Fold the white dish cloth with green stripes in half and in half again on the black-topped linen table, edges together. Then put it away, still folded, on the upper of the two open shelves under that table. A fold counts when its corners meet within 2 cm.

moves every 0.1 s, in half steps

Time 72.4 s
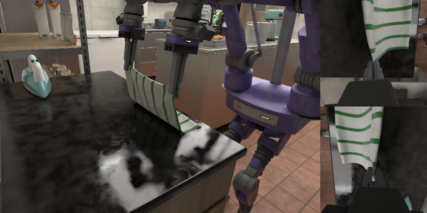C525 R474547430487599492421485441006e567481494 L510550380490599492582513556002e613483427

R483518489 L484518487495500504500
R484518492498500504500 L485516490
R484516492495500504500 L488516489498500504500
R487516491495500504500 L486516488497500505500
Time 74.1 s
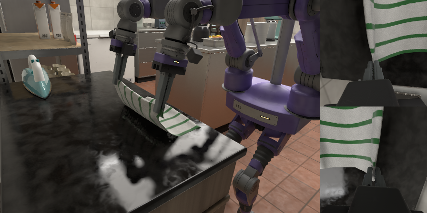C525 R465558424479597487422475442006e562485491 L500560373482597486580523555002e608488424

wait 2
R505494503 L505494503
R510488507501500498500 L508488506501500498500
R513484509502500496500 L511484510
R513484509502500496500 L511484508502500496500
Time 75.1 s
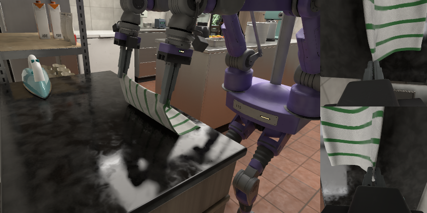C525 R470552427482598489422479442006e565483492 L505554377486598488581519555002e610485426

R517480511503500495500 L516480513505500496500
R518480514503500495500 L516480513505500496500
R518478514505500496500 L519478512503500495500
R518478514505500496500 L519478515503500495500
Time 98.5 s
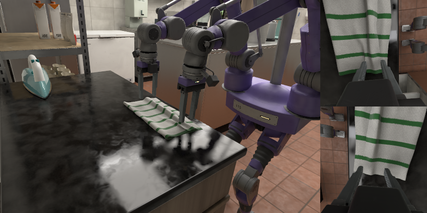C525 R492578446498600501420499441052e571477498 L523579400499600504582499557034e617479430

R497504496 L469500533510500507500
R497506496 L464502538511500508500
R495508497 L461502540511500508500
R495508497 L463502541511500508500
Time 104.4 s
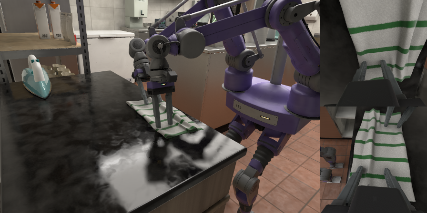C525 R498582440531578445414498448052e560482502 L507585398515596477587498549034e597495432

R500502496500504500500 L494502495500504500500
R500500491500508500500 L488502489500508500500
R499502488500510500500 L482502486500510500500
R499502488500510500500 L483504484500510500500
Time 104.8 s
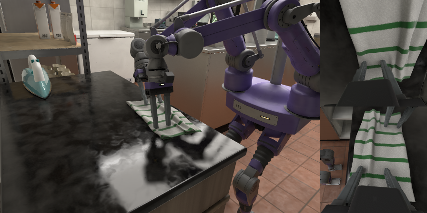C525 R498582438528578444412498453052e561482501 L504585396514596477589498545034e596497431

R499502488500512500500 L483504484500512500500
R500502487500514500500 L482502484500514500500
R500502487500512500500 L480502483500514500500
R500502487500514500500 L477502483499514502500
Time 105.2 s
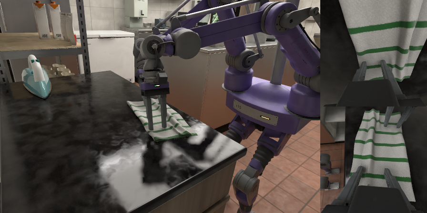C525 R498582436523578441408498461052e563480501 L501585393512596476593498536034e594500430

R501502485500514500500 L477504483499514502500
R501502485500514500500 L477504483500516500500
R501502485500516500500 L474504484500516500500
R501502485500518500500 L473504483500516500500
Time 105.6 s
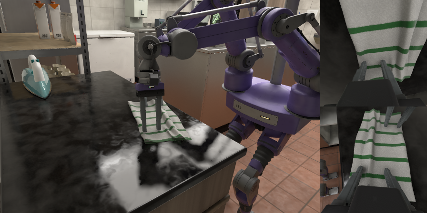C525 R499582433517577439404499472052e565479501 L496585390509596474597498526034e591504429

R501502485500518500500 L473504486500518500500
R502502483500518500500 L474504489500518500500
R504502484500518500500 L475504491499518502500
R503502486500518500500 L474504489499518502500
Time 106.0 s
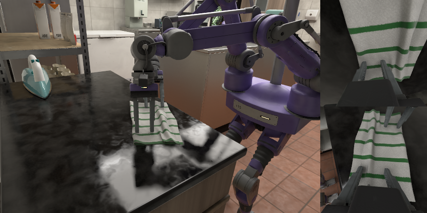C525 R499582429508577437401499485052e569477502 L491585387505596473599498513034e588509428

R503502486500518500500 L475506491500520500500
R503504486502518501500 L474506493500520500500
R505502487502520501500 L473506495500520500500
R506502485500520500500 L473506495500520500500
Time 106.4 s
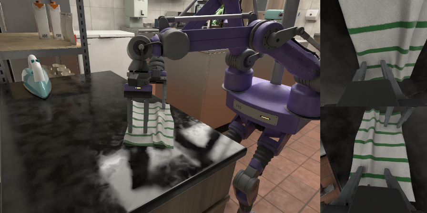C525 R500582426499578437400498500052e572475502 L486585386501596473600498498034e586514428

R507502486500520500500 L476506499500520500500
R506500488500520500500 L477506501500520500500
R506500488500520500500 L477506501500520500500
R507500490500520500500 L478504502500522500500
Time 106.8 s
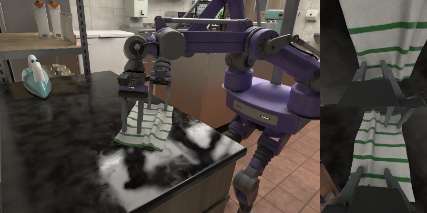C525 R502582424489578438401498515052e576473502 L481585386498596473599498483034e584520428

R509500491500520500500 L479504505500522500500
R509500491500520500500 L480504508502520501500
R511502492500520500500 L482504509502520501500
R511502492500520500500 L485504508500520500500
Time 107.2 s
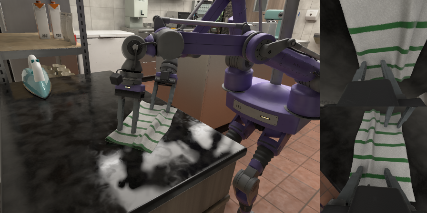C525 R504582422480578440405498530052e580471503 L478585387493596474595498468034e582522428

R513500493500520500500 L487502511500520500500
R514500491500520500500 L490502515500522500500
R515500492500518500500 L492502516500520500500
R516500495500518500500 L493504517500520500500
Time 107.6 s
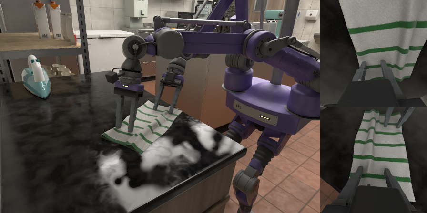C525 R507582420471578444410498544052e583470503 L476585390489596475589498454034e583520429

R516500495500520500500 L495504518500520500500
R516502495500518500500 L497504519500520500500
R515502497500518500500 L499504520500518500500
R513502496500518500500 L501504521500518500500
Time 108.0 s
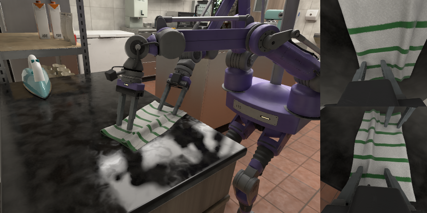C525 R510582419463577448417498556052e586469504 L476585394486596476582498442034e585515430

R516502495500516500500 L503504520502518501500
R518502496501516498500 L504504518502518501500
R520502497501516498500 L504506518501516498500
R518502496500516500500 L506506519501516498500
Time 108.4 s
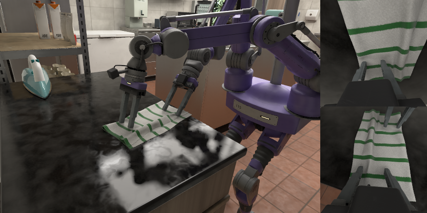C525 R514582418458578453425499566052e588468504 L477585397483596479574498432034e587509431

R517502498500514500500 L505506521500516500500
R519502499500514500500 L505506521500514500500
R519502499500514500500 L507506522501514498500
R516502499501512498500 L508506520501514498500
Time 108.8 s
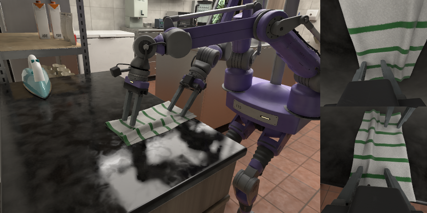C525 R518582418452577458433499574052e590468504 L479585401480596481566498424034e590505432

R514504498501512498500 L509506518500512500500
R513504500500512500500 L510506516500510500500
R513504500500510500500 L509506514501510498500
R512502499500508500500 L507504513501510498500
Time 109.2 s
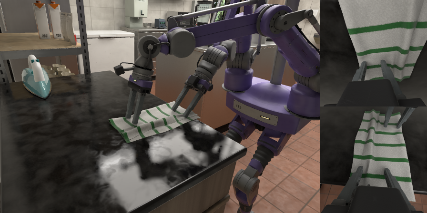C525 R521582418449577462439499580052e590468504 L481585405479596482559498419034e592501433

L504504509
hold
R500502500501500498500
L500504500
L500502500
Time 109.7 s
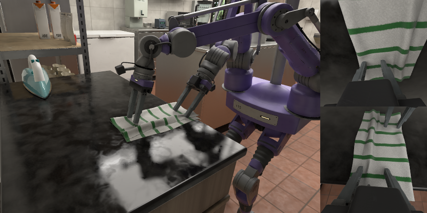C525 R522582418448577464441499581052e591468504 L481585406479596483557498418034e593500433

R502496501502498501500 L504492502502498501500
R503488504 L506480501503496504500
R503480508502498501500 L509472500504494505500
R503478511502498501500 L511472501504494505500
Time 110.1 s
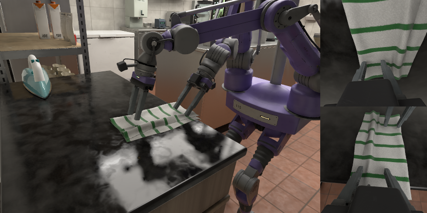C525 R523579419448577464440497580052e592467507 L482581406477596484559501419034e595497433

R503478511501496503500 L512476499503494506500
R504480509501496503500 L513480496505492507500
R504486509502496505500 L519482494506490510500
R504492509505492507500 L524486492506488510500
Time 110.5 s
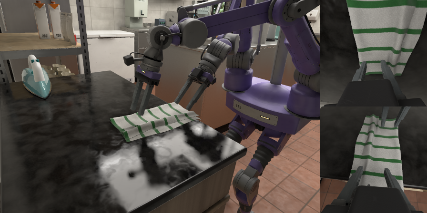C525 R524575421447577463438495578052e595466512 L486576405472595486564507423034e601491433

R502496513506488510500 L527486492508488511500
R503498515507486513500 L528484490508488511500
R505500516508484515500 L532482487507486513500
R503500515508484515500 L535482489509486514500
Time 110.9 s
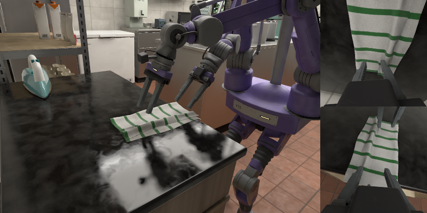C525 R525575424444574462431485571052e597465514 L492573403465593488570517431034e609484433

R503498515509484514500 L539486486510486512500
R505498516509484514500 L541488486510484512500
R504498518508482515500 L545488487509484514500
R504498518510482516500 L547488488509484514500
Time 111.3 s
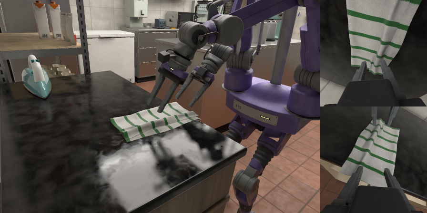C525 R526574427441570459425473560052e599465516 L500570400457590490575529441034e619477433

R504498518510482516500 L545488492510484515500
R502498517510482516500 L541490494510484515500
R502498517510482516500 L541492499509484514500
R504498518510482516500 L540494501509484514500
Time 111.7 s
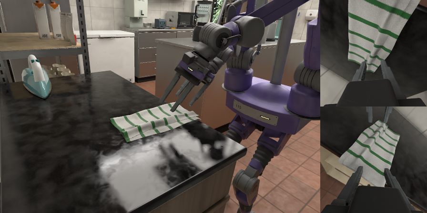C525 R527574431439566456422459547052e600464519 L510568399449585491578542453034e630471435

R504498518510482516500 L537496508510484515500
R502500517510482516500 L534496513512482515500
R502500517510480516500 L535496516510482516500
R503500515510480516500 L534500518510482516500
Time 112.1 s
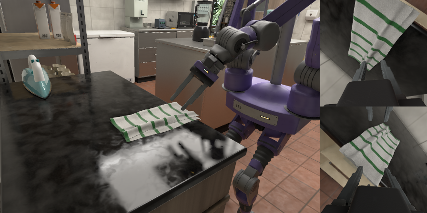C525 R528574435438561451422446532052e602464520 L517566401440579490577554467034e639468438

R502498517510482516500 L535502520512482515500
R501498516510482516500 L536504521512482515500
R501500516510482516500 L537506524510482516500
R500500513508482515500 L538508527510482516500
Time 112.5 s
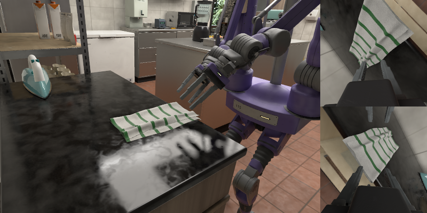C525 R528574439438557447426435517052e603464521 L525567406432572488573566483034e647465442

R498500512508482515500 L538508527510482515500
R498500512510482516500 L536508526510484515500
R498500512510482516500 L532510526510484515500
R496502512508482515500 L530512525510484515500
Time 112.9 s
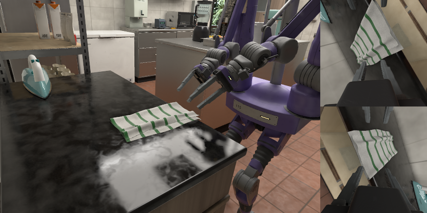C525 R528574441439554442433426502052e603464520 L532569412426565484566575498034e653464444

R496506512508484515500 L529512522510484515500
R496508512509484514500 L527512521509484514500
R497508510509484514500 L525512517510484512500
R498510508509486514500 L521512516510486512500
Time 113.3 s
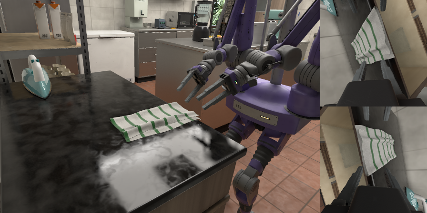C525 R528575444441551437442419490052e600465516 L538571416422559479558581511034e654464444

R498512508507486513500 L517514511508488511500
R498514508508486511500 L515518510506490510500
R497514505508486511500 L512520511504490509500
R498514504506488510500 L510522512505490507500
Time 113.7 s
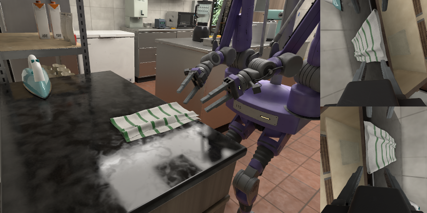C525 R527578446443549434450416481052e594466512 L541574418419554476550584519034e649465442

R497512505506490510500 L505524512506492505500
R497512505506490510500 L504526513504494505500
R497510505504490509500 L504526513503494506500
R498508504503490506500 L504524513504494505500
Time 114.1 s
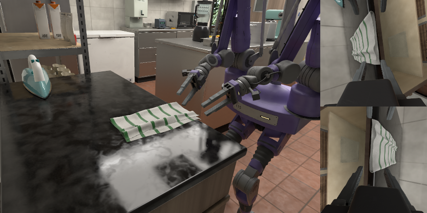C525 R527581447445547431459413473052e587468508 L543580421418550472544586526034e636468440

R499504502503494504500 L503516508504496502500
hold
L500500500
R500500500
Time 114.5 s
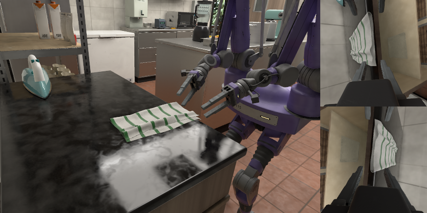C525 R527581447446547431461413471052e586468507 L543582422418549472542586528034e632470439

R500500500500500500518 L500500500500500500486
R498492499502500496500 L500500500
R496482498505500496500
R499478497505500494500
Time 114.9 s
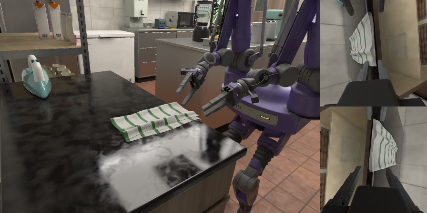C525 R526580447447550431460414469067e592466511 L543582422418549472542586528020e632470439

R500478496505500494500
R497476494505500494500
R494476495505500494500
R494478495506500492500
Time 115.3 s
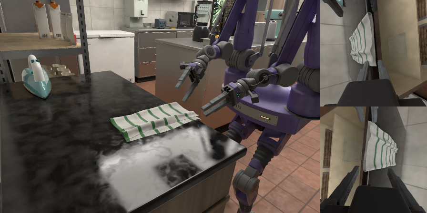C525 R526574446450555434455418465070e605464519 L543582422418549472542586528020e632470439

R493480492508500493500
R495486488509500491500
R496492487510502489500
R497494485511502488500
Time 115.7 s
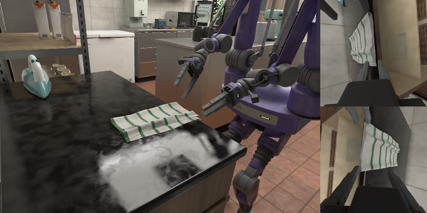C525 R524571443454564438449424460070e610464523 L543582422418549472542586528020e632470439

R495496484511500488500
R495496479512500486500
R495496475512500486500
R497496471512500486500
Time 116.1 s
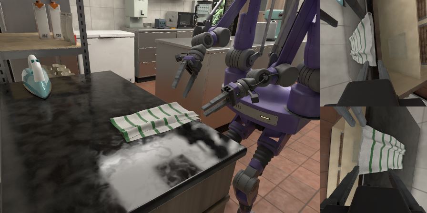C525 R523570439461573445442433453070e609464523 L543582422418549472542586528020e632470439

R497496467513500484500
R495498466515500485500 L497500501
R496498464515498485500
R498498465513500484500 L497500501
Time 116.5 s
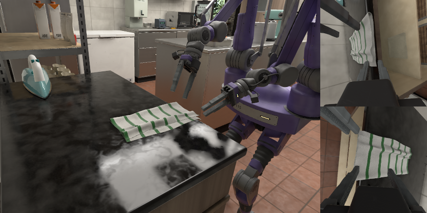C525 R522569432470583453435446447070e603464519 L543582422418549472542586528020e632470439

R501498464513500484500 L497502501
R501498467513500484500 L495502502
R500498466515500485500 L495500502
R501500467515500485500 L495500502
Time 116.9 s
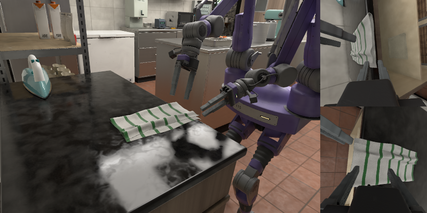C525 R522569424480590462429460442070e596465513 L542582423418549472542586528020e631470439

R503502468513500484500 L495500502
R503502468511500488500 L495500502
R504504466510498489500 L496500503
R505508464508498489500 L495500504
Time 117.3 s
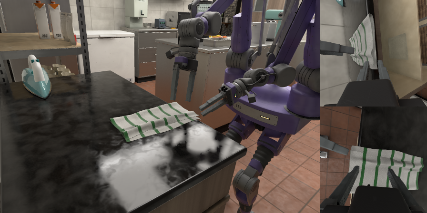C525 R523569417490595470426473439070e590468506 L541582423418549472542586528020e631470440

R505510464508500489500 L494500503
R507512465510500489500 L495500502
R506514467510500489500 L495500502
R507516470509500491500 L495500502
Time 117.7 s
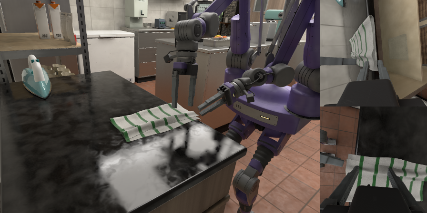C525 R524572409498597477424483437070e583472498 L540582424418549472542586528020e630470440

R508518472507500490500 L495500502
R507518474507500490500 L496500503
R505518478507500490500 L494500503
R504518484506500492500 L494500503
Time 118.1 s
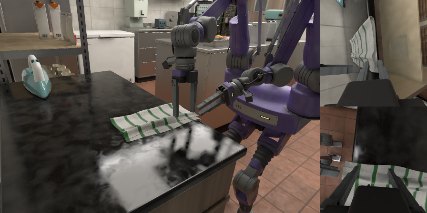C525 R525576403505598483423493436070e579476490 L538582424418549472542586528020e630470440

R503520490506500492500 L495500502
R504522493505500494500 L496500503
R502522496 L496500503
R502522496 L497500501
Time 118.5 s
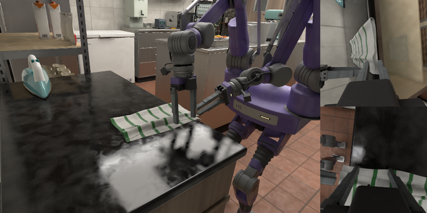C525 R526580401509599487423498436070e576479486 L538582425418549472542586528020e630470440

R501520498 L497500501
R501514498
hold
hold
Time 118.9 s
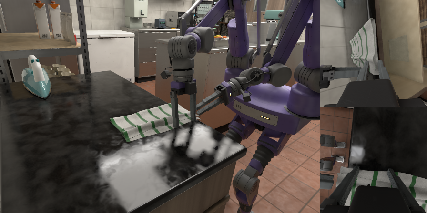C525 R526583401509599487423498436070e575480485 L537582425418549472542586528020e629470440

L496500498
L495500497
R498502499500500500500 L493502496
L492502498
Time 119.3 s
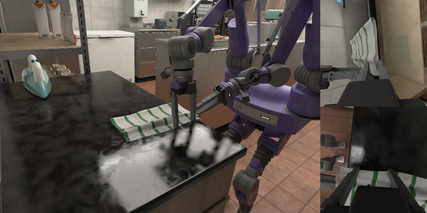C525 R526583401509599487423499436070e575480485 L536582424418549472542586528020e629471440

L490502497
L490502497
L490500497
L490498497
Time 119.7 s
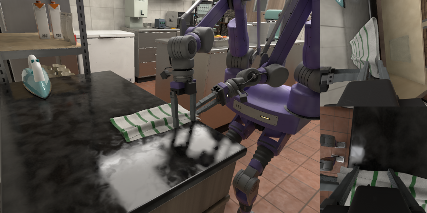C525 R526583401509599487423499436070e575480485 L534582424418549472542586528020e628471440

L491498495
L493498496
L493498496
L495498497
